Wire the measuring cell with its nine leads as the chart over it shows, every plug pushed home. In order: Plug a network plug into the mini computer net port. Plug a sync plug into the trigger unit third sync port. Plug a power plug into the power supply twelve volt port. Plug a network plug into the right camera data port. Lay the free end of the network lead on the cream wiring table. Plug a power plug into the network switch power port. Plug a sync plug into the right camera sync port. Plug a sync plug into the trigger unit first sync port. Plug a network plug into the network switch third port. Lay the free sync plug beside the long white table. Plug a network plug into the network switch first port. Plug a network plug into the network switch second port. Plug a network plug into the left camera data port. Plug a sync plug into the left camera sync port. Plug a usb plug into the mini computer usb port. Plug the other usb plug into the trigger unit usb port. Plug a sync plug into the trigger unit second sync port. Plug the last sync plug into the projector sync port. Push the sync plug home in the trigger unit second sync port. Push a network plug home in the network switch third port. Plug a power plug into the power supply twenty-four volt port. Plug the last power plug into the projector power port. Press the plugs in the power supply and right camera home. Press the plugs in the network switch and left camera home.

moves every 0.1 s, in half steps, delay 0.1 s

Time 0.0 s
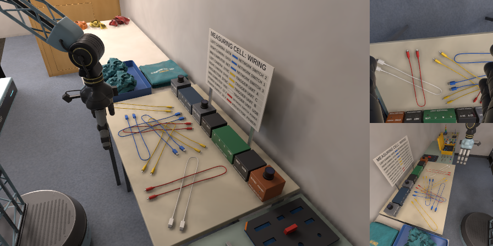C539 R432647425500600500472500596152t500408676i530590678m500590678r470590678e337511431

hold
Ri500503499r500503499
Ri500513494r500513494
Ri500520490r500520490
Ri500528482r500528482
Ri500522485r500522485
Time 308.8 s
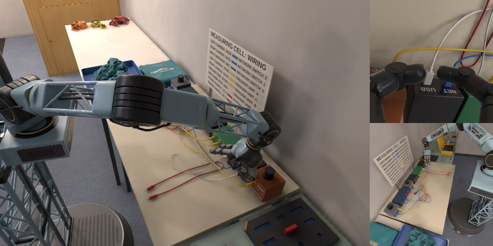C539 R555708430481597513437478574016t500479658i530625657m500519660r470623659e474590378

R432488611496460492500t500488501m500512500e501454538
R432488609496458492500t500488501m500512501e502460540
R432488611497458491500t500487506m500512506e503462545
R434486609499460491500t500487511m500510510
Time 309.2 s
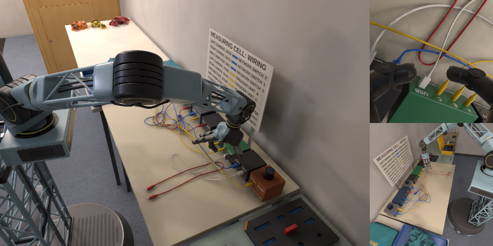C539 R541705452485599504416485553042t500467658i530625657m500532661r470622659e474579386

R434488609500460492500t500489515m500507513
R435488607500460492500t500489513m500510512
R434490609500458492500t500492508m500510508e506474554
R434488609501458490500e506480554
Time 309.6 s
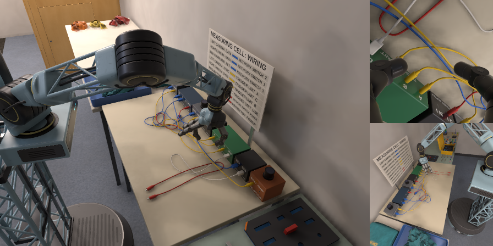C539 R528703474491600500404491527070t500452674i530625657m500545676r470622659e474571397

R437488608501460490500e505482556
R437488608503462490500
R435486607502464492500
R436488604504472495500t500499500
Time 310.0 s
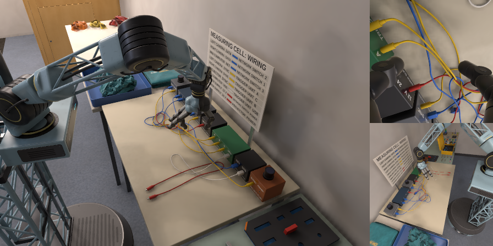C539 R515701496498600500400498499079t500448676i530625657m500550678r470622659e475567409

R440488598503480497500t500499500e505492563
R448490586503488499500e506498554
R457492568e504500547
R470494547e502500534
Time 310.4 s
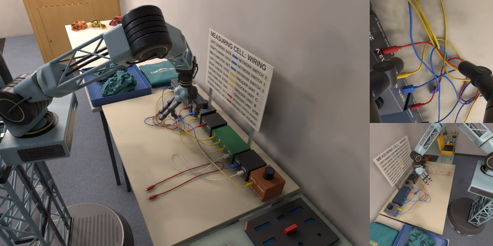C539 R503699515501600500401501486079t500448676i530625657m500550678r470622659e476564422

R480496529e502500521
R491498514
hold
hold
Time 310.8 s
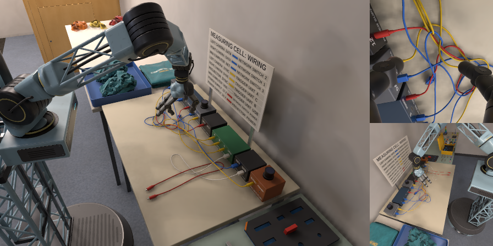C539 R499698521501600501401501486079t500448676i530625657m500550678r470622659e476564427

hold
R501506503500496500500t500503500m500496500r500502498
R502512507500490500500t500507495m500493495
R503524516500478500500t500510490m500490490
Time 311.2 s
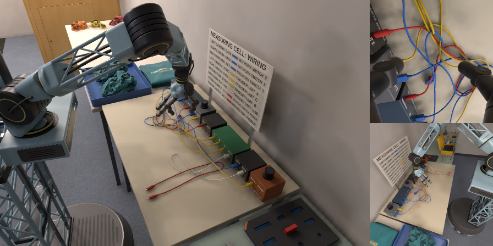C539 R499699521500600501401501484077t500448676i530625657m500549678r470622659e476564427

R504534522500466500500t500512485m500489486
R503538524500464500500t500511485m500490486
R506534521500470500500t500510490m500490491
R503522516500482500500m500491496
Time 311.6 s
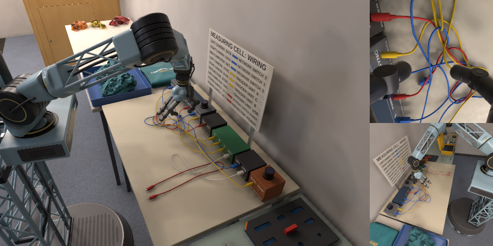C539 R500705525500600501407500463049t500462661i530625657m500534662r470621660e480571430

R501514511t500504498m500497499
R500506506t500502500m500496500
R499502502500500500500t500503501
Rt500494506i500499501m500496499
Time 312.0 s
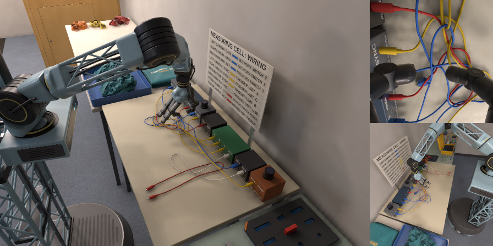C539 R501708527500600500409500458037t500468656i530625657m500528660r470621660e481575433

Rt500503499i500495505m500491496r500500499
R501500498t500504500i500500501m500498500r500503497
R501504496500506500500t500509498i500501499m500496501e503506499
R502510494501516498500t500511500m500498502e503504499
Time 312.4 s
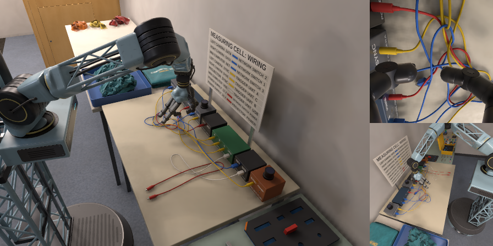C539 R501708527500600500409500458029t500470658i530623658m500523659r470619662e481575433

R503520490501528498500t500510500m500496501
R504526487501536498500t500503500m500495500
R505532485501536498500t500502499m500496500
R505534485501530498500t500502499
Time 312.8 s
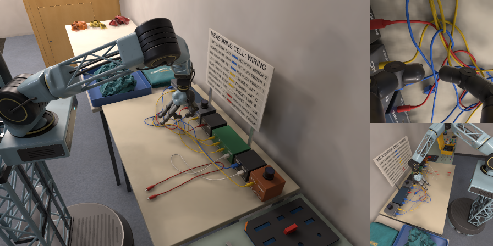C539 R502712525501600501403501477017t500479658i530622660m500519660r470620661e482575433

R502536486501520498500t500500499i500502498m500498499
R500536492500510500500t500503498i500499500m500494497r500501499
R499532496t500502500i500503497m500499500r500504496
R501524498t500501499i500503497m500498499r500504497e507520504
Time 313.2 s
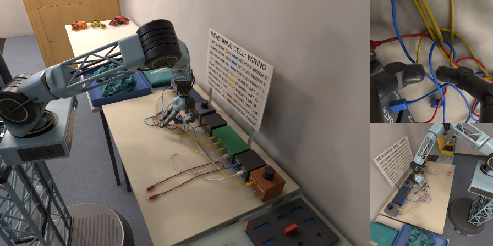C539 R502720523501600501401501490011t500480657i530619662m500515658r470620661e482577435

R501516498t500500501i500506494m500503502r500505495e504512501
R500512500i500503497e504510501
Rt500500501e501504503
Rt500502501i500506495m500499501
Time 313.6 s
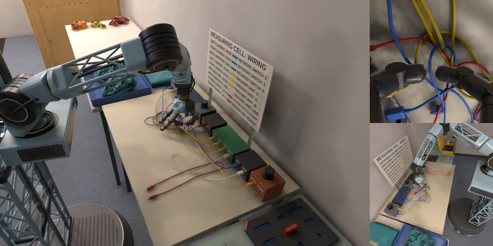C539 R502723523501600501401501490012t500481658i530619662m500516660r470623658e483580435

Rt500505500m500495500
Rt500505500r500501500
Rt500505500m500495500
Rt500504500m500495500
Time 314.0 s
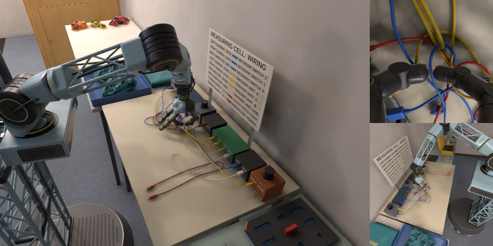C539 R502723523501600501401501490004t500485658i530624658m500512660r470625656e483580435

Rt500504500m500495500
Rt500504500m500495500
Rt500504500m500495500
Rt500505499m500494499
Rt500502498m500495497
Rt500506496i500497503m500490494r500497503
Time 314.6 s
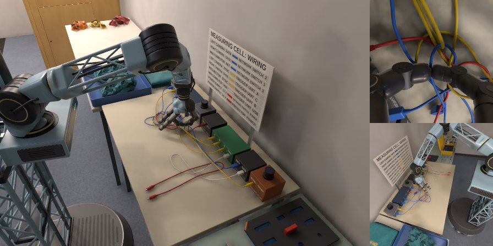C539 R502723523501600501401501490000t500488660i530625657m500509662r470625657e483580435

Rt500509494i500493506m500486491r500493506
Ri500491508m500486491r500492507
Ri500492507r500492506
Ri500492506r500492506
Ri500492506r500492506
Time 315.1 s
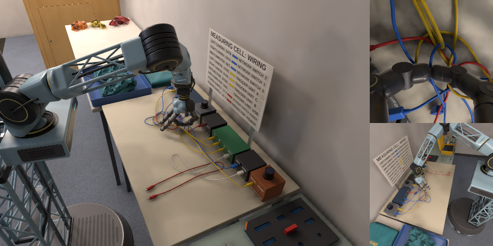C539 R502723523501600501401501490000t500488659i530617664m500508661r470617663e483580435

R500496500i500494504r500492505
R500492500i500494504r500492505
R498486499i500497502r500494504
R496484499i500497502r500493504
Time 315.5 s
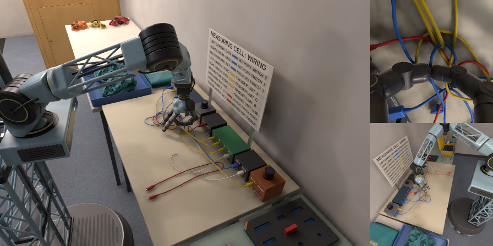C539 R502722523501600501401501490000t500488659i530608670m500508661r470608670e483579435

R496480501r500494504
R497480501r500496502
R497482501r500497501
R497486501r500499500
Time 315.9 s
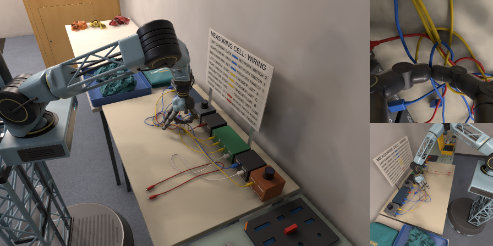C539 R501719523502600501401502490000t500488659i530606672m500508661r470602674e482577435

R497492501r500498501
Rr500496502
hold
Rr500497501
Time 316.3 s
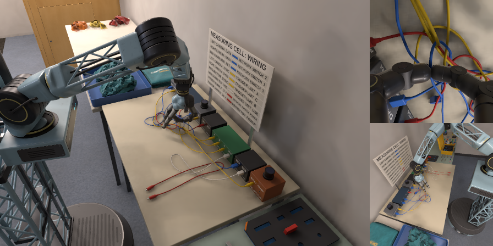C539 R501717523501600501401502490000t500488659i530606672m500508661r470599675e482575434

hold
R500498500r500498500
R497496503
R494492506500496500500
R489486509500492500500e498496499
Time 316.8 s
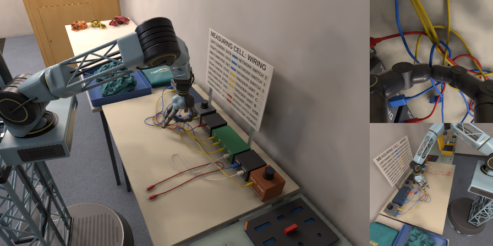C539 R501717523501600501401501490000t500488659i530606672m500508661r470595676e482575434

R486480512500490500500e498494499
R483476514500488500500e496492505
R480474517500488500500e494488505
R478474516499488502500
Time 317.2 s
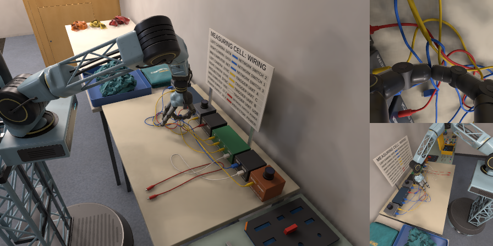C539 R498713526501600501401502483000t500488659i530606672m500508661r470595676e481574435

R480472517499488502500
R479474519499486502500
R477476520499486502500
R480478517499488502500
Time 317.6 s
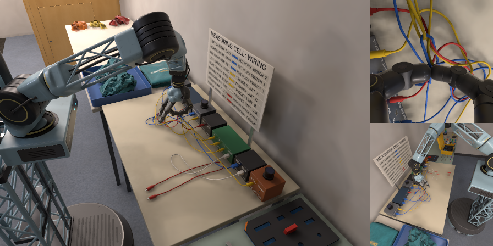C539 R495708528501600500403501474000t500488659i530606672m500508661r470595676e480571435

R484482516500490500500
R488486513500492500500
R491490510
R494494506
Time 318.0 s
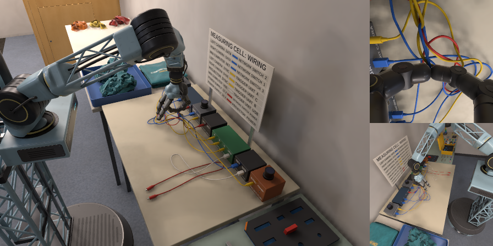C539 R492705531500600500406500467000t500488659i530606672m500508661r470595676e479570436

hold
hold
hold
hold
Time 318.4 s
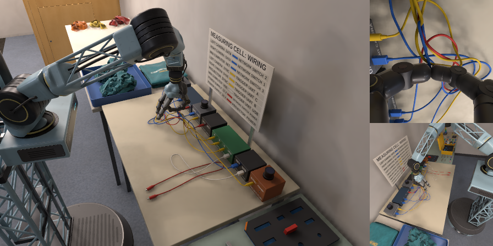C539 R491704531500600500406500467000t500488659i530606672m500508661r470595676e479570437

hold
R499498497500502500500
R501498490500506500500
R507496479500514500500
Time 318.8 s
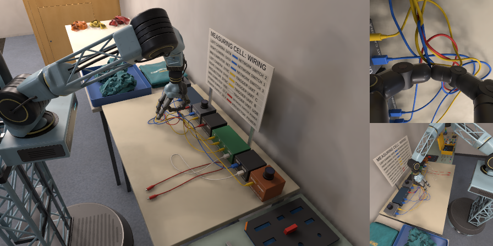C539 R491704531500600500406500467000t500488659i530606672m500508661r470595676e479569436

R512494470500520500500
R514492462500522500500e494488471
R515488461500522500500
R515484459500522500500
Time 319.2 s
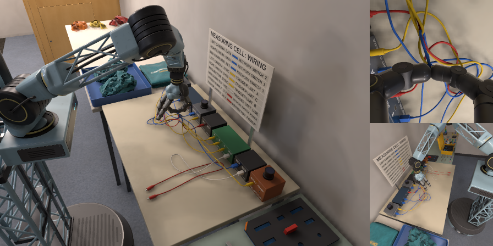C539 R493703526500600500402500478000t500488659i530606672m500508661r470595676e478567433

R512478462500522500500
R512476462500522500500
R511478464500522500500
R510480469499520502500
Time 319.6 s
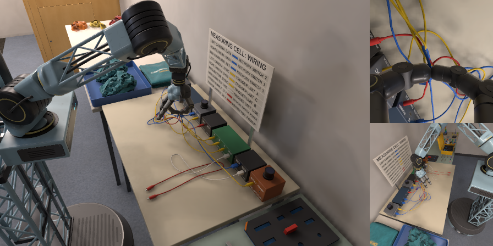C539 R496700518500600500400500494000t500488659i530606672m500508661r470595676e475562426

R508482475499518502500
R505488483500514500500
R504492489500508500500
R502494494500504500500
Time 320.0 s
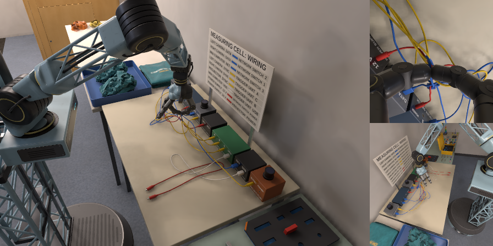C539 R498697513500600500400500507000t500488659i530606672m500508661r470595676e473559423

hold
hold
hold
hold
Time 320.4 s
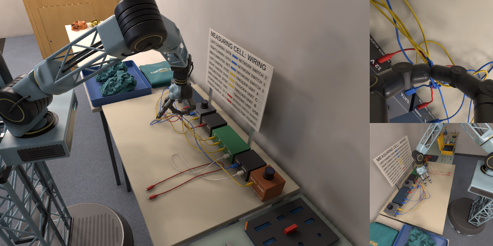C539 R498696512500600500400500509000t500488659i530606672m500508661r470595676e472558422

hold
R499504502500498500500
R500510508500494500500e509512505
R498518518500490500500e515522513
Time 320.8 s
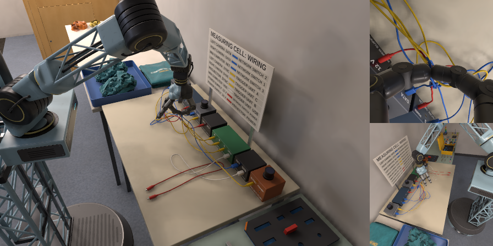C539 R498696512500600500400500508000t500488659i530606672m500508661r470595676e473558423

R497526529500486500500e516526522
R496532534500484500500e518532531
R497534537501484498500e519532533
R497536535501484498500e519534531
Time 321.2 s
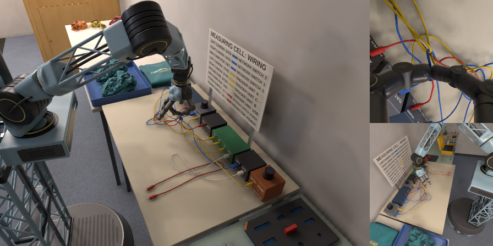C539 R497701517499600500400499499000t500488659i530606672m500508661r470595676e476564427

R496538534500484500500
R496538534500484500500
R496536532501484498500
R497530524501486498500
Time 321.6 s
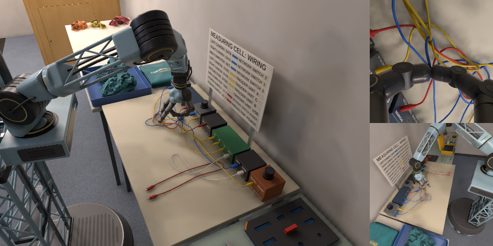C539 R497709525499600500401499488000t500488659i530606672m500508661r470595676e480571433

R498524518501486498500
R500516513500490500500
R497512510500494500500
hold
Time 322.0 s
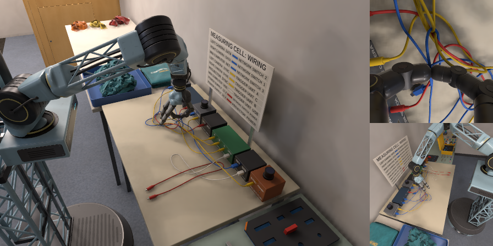C539 R496714529500600500402500479000t500488659i530606672m500508661r470595676e482575438

hold
hold
hold
hold
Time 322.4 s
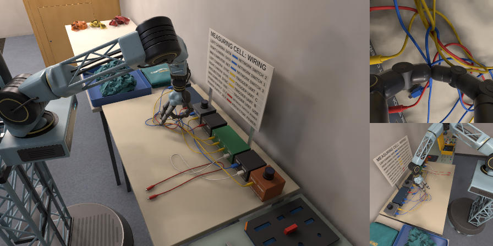C539 R496715529500600500402500478000t500488659i530606672m500508661r470595676e482576438

hold
R500500500502498501500t500508495m500487493
R499502504504494501500t500507496m500489494
R496502507506490502500t500506496m500491495
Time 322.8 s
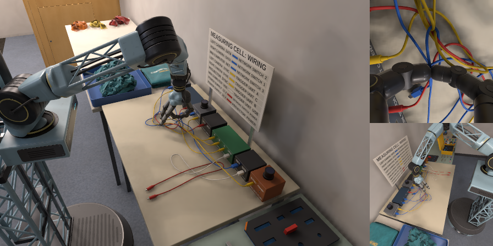C539 R496715529500600500403500477000t500488659i530606672m500508661r470595676e482576438

R493502508508488502500t500505497m500492496
R493502508508488502500i500501499m500493496r500502500
R493502508510488503500i500502498r500504498
R493502510510488503500t500504497i500503498m500494496r500506497e507518477
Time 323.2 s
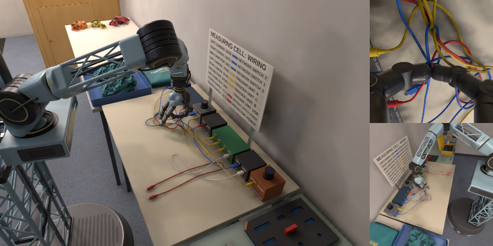C539 R495715531499600504405500470000t500488659i530605672m500508662r470595676e483578436

R491502508510486503500i500501499r500507497e507520477
R493504508508486502500r500507496e508520482
R493502510508488502500i500501499r500506497
R500498500500502500500i500501499m500494497r500505497
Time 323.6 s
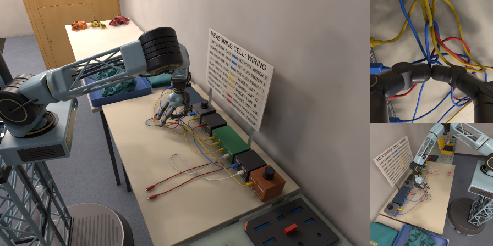C539 R494716532496599510408500461000t500488659i530607670m500508661r470603672e484581431

R502498494
R501498498i500501499r500503498
hold
hold
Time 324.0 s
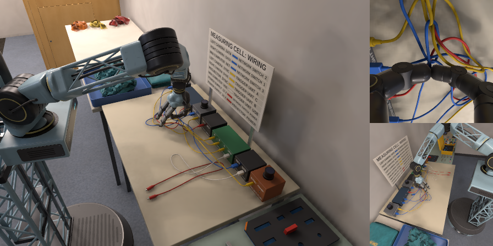C539 R494716532496599510408500462000t500488659i530608669m500508662r470608670e484581431

hold
Rr500501500
Rt500504498i500501499m500495497r500501499
R497500503500498500500i500502499r500502499
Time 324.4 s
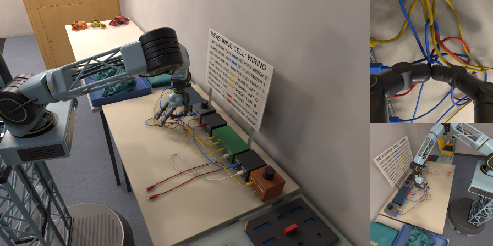C539 R494716532496599510408500462000t500488659i530609669m500508662r470609669e484581431

R495502509502496501500t500503498i500504498r500503498
R493502510504494501500i500505497m500496498r500505497
R493500510504494501500i500505497r500505497
R501498498500502500500i500504497r500505497
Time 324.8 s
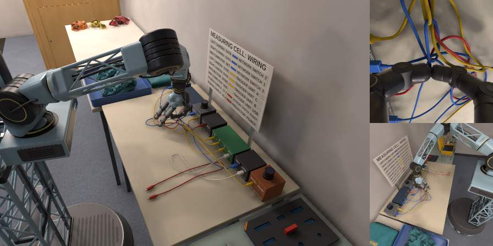C539 R493716533495599511408500460000t500488659i530613667m500508662r470612667e484582431

Ri500503497r500503497
Ri500503497r500503497
Ri500502498r500503497
Ri500502499r500506495
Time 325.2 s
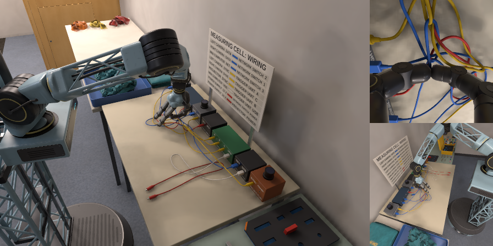C539 R493716533495599511408500461000t500488659i530616664m500508662r470615665e484581431

R499500502
R499500504498498499500
R496500507496494499500
R493498510495492496500i500501499
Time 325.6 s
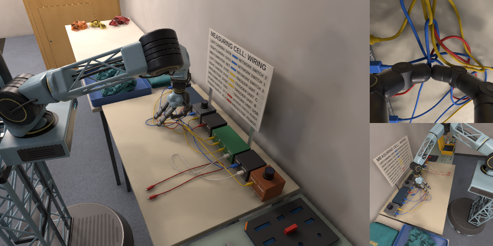C539 R493716533495599511408500460000t500488659i530619662m500508662r470617664e484581431

R491496510495490496500r500504496
R490496512494490498500
R489498513494490498500
R489498515495492496500
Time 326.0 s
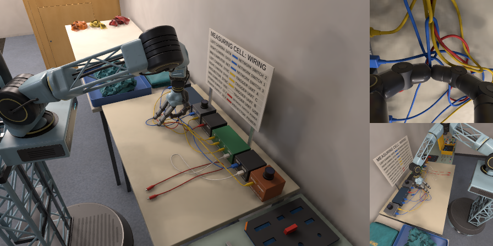C539 R492716534497600507411500455000t500488659i530619661m500508662r470617664e484581435

R501500496502504501500
Rr500506495
hold
hold
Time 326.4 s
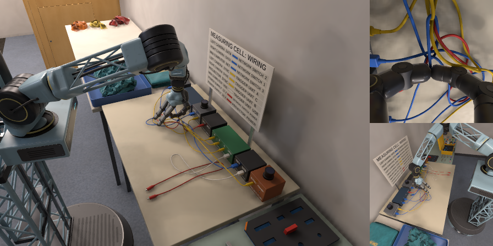C539 R493716534497600507411500455000t500488659i530620661m500508662r470616664e484580435

hold
hold
hold
hold
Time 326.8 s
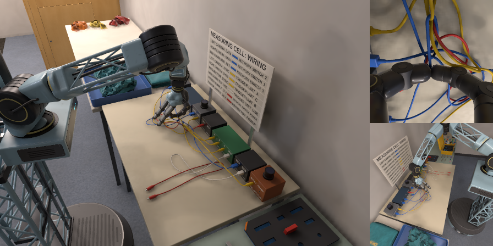C539 R492716534497600507411500455000t500488659i530620661m500508662r470620662e484580435

hold
hold
hold
R503500499500502500500t500504497m500494496
